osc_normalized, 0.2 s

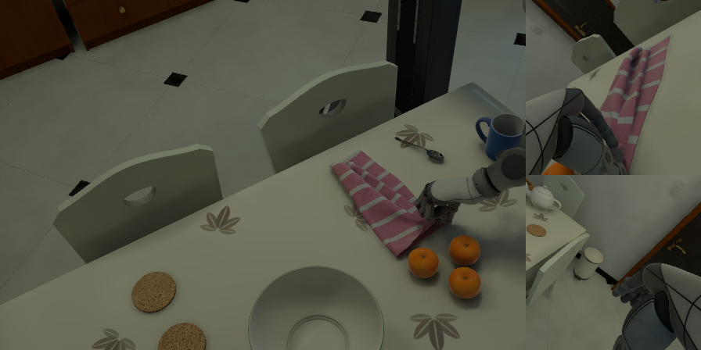R 553 104 401, 0 0 -100, 100 0 0, 104, tips 9 -10 133, 25 112 135, 7 113 135, -11 113 131. L 412 727 14, 26 -1 -97, -76 61 -21, 0, tips 18 -43 122, 19 -59 124, 7 -47 71, -11 -45 63. Camera 956 1273 1057, -20 -63 -75, -89 45 -13

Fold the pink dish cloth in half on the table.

[0.000, 0.000, 0.000, 0.000, 0.000, 0.000, -1.00, 0.000, 0.000, 0.000, 0.000, 0.000, 0.000, 0.000, 0.000, 0.000, 0.000, 0.000, 0.000, 0.000, 0.000, 0.000, 0.000, 0.000, 0.000, 0.82, -0.006, 0.055, 0.004, -0.002, -0.047, 0.010, 0.000, 0.001, 0.037, 0.000, -0.009, 0.022]
